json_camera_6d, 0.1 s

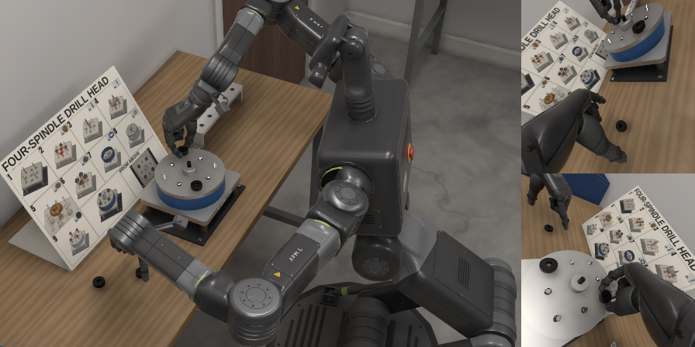R -190 -60 1900, 1 73 68, -96 20 -20, 2, tips 0 34 124, 29 57 125, 7 45 69, -10 42 62, -22 41 56. L -269 185 1736, 1 73 69, 32 65 -69, 72, tips 15 12 123, 15 -106 124, 6 -44 74, -10 -40 66, -21 -39 60. Camera 1391, 0 -73 -68
{"right": {"position": [-0.190, -0.060, 1.900], "rotation": [0.286, 0.652, -0.703, -0.958, 0.199, -0.205], "gripper": 0.002, "thumb": [0.000, 0.034, 0.124], "index": [0.029, 0.057, 0.125], "middle": [0.007, 0.045, 0.069], "ring": [-0.010, 0.042, 0.062], "little": [-0.022, 0.041, 0.056]}, "left": {"position": [-0.269, 0.185, 1.736], "rotation": [0.947, -0.226, 0.230, 0.322, 0.648, -0.690], "gripper": 0.072, "thumb": [0.015, 0.012, 0.123], "index": [0.015, -0.106, 0.124], "middle": [0.006, -0.044, 0.074], "ring": [-0.010, -0.040, 0.066], "little": [-0.021, -0.039, 0.060]}}

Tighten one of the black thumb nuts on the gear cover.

{"right": {"position": [-0.190, -0.059, 1.900], "rotation": [0.286, 0.651, -0.703, -0.958, 0.199, -0.205], "gripper": 0.000, "thumb": [0.009, 0.040, 0.124], "index": [0.024, 0.052, 0.123], "middle": [0.007, 0.045, 0.068], "ring": [-0.010, 0.042, 0.062], "little": [-0.022, 0.041, 0.056]}, "left": {"position": [-0.269, 0.185, 1.736], "rotation": [0.947, -0.226, 0.230, 0.322, 0.648, -0.690], "gripper": 0.072, "thumb": [0.015, 0.012, 0.123], "index": [0.015, -0.106, 0.124], "middle": [0.006, -0.044, 0.074], "ring": [-0.010, -0.040, 0.066], "little": [-0.021, -0.039, 0.060]}}
